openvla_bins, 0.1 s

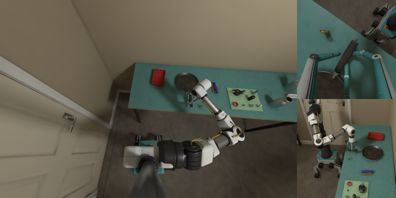R 404 19 1084, 1 41 91, -100 -4 2, 45, tips 0 -29 200, 25 15 200, -25 15 199. Base. Camera 1903, -1 -41 -91

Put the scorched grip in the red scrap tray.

128 128 128 128 128 128 57 128 130 128 128 128 128 128 128 128 128 128 128
